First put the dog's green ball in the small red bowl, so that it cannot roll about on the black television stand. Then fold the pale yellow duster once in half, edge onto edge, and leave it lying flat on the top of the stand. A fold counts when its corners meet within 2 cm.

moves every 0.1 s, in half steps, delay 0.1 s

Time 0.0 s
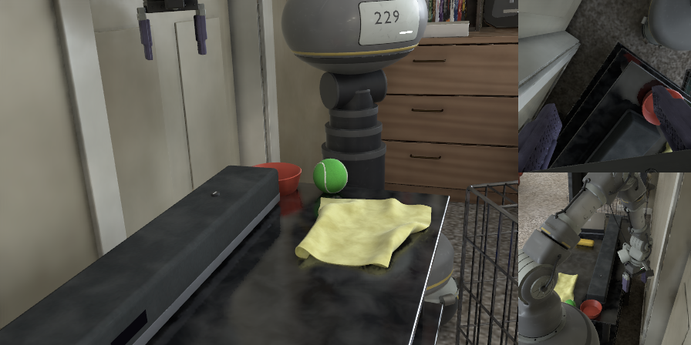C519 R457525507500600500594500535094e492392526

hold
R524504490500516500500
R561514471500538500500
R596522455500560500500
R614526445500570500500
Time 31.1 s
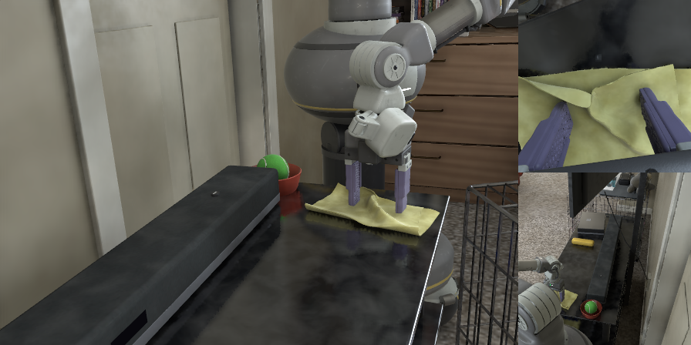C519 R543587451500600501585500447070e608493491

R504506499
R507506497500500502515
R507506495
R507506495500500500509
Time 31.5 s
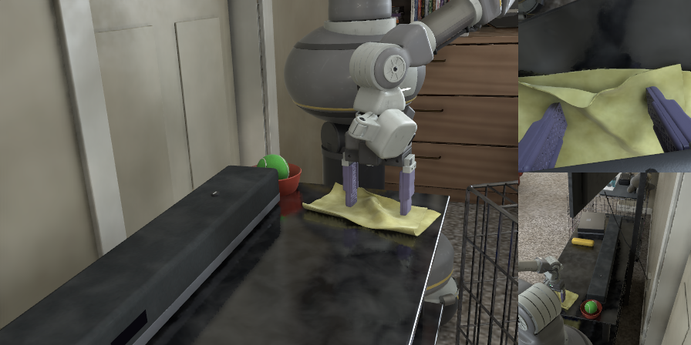C519 R543587450500600500585500447084e608493491

R509506495
R509506495
R511506496
R509506495
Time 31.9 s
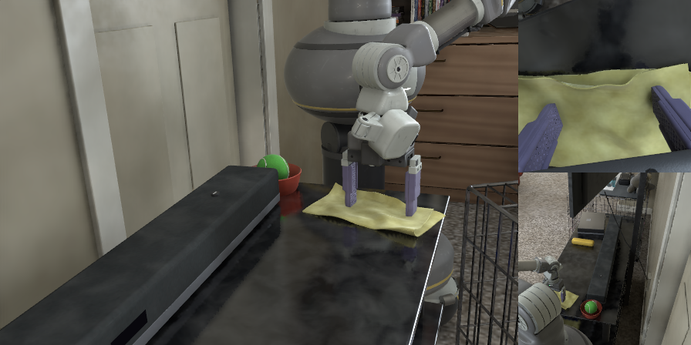C519 R544587450500600500585500447092e609493491

hold
hold
hold
R488506500
R476506500
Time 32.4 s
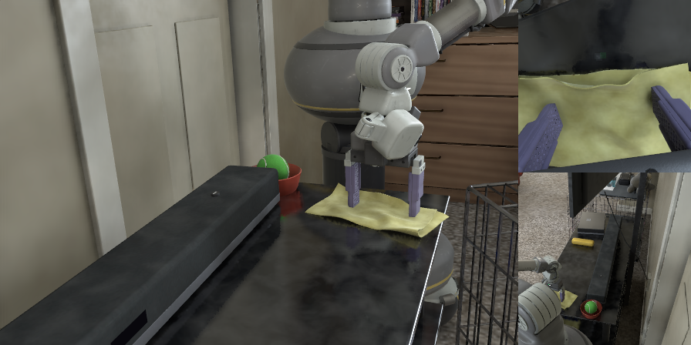C519 R545587449500600500585500447092e609492491

R462504500
R460504500e474512486
R470504499
R484500501
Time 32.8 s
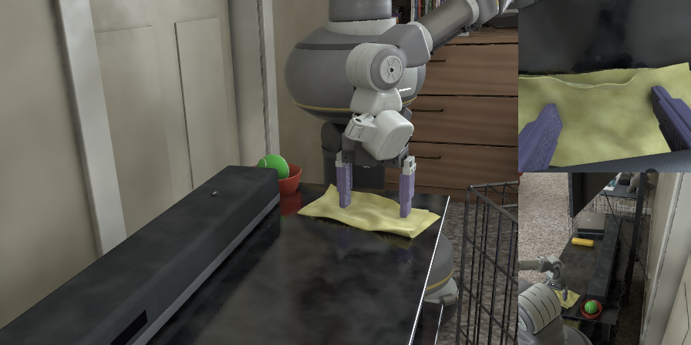C519 R540587449500600500585500447092e606493489

R494482501
R498460502
R505438507500504500500e519464505
R510426516500510500500
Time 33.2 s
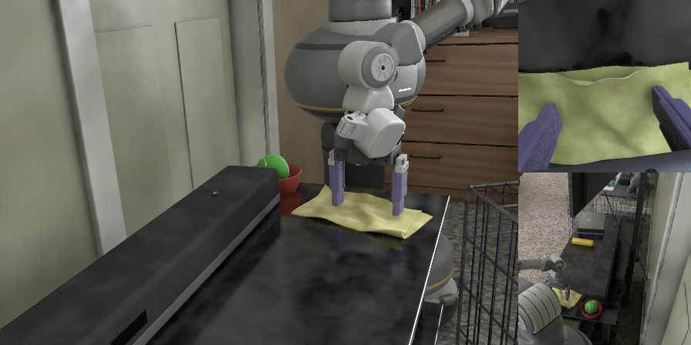C519 R538585449500600500585500447093e605492488

R516424527500516500500
R517426531500520500500
R514446525502516500500
R510470516
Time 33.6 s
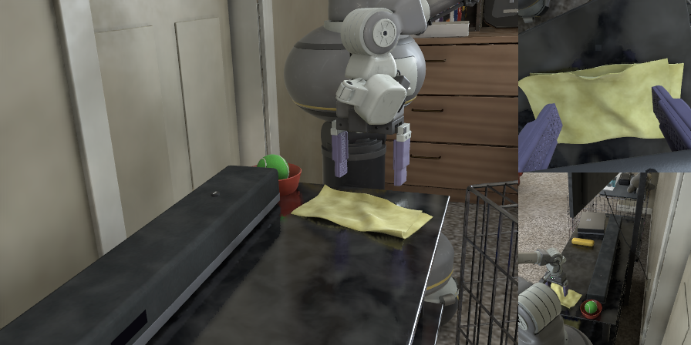C519 R540573452500600499581499441093e610484490

Re507500505
hold
hold
hold
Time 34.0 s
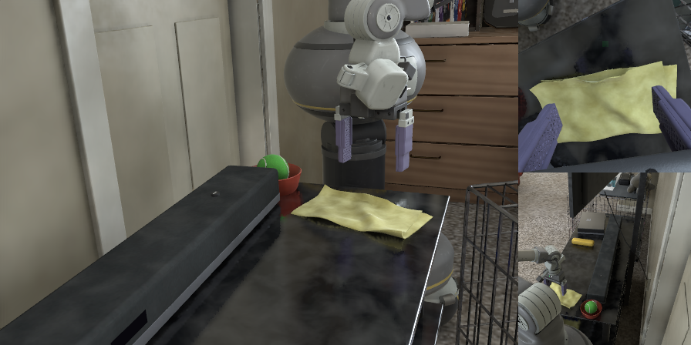C519 R541569454500600500578500438093e612481491

R525524498498514498460
R549550496496530497460
R560568493497536495460
R553570496496532497500e516528517
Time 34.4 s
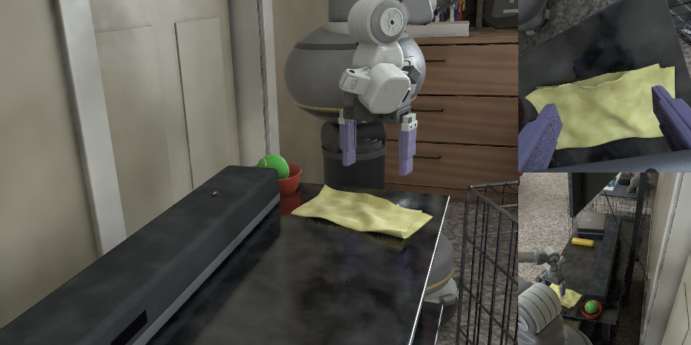C519 R544572454501600499574499433093e613482492

R533564497496518497500e508532511
R516560499496510497476e499540506
R506542499e496528501
R500522500
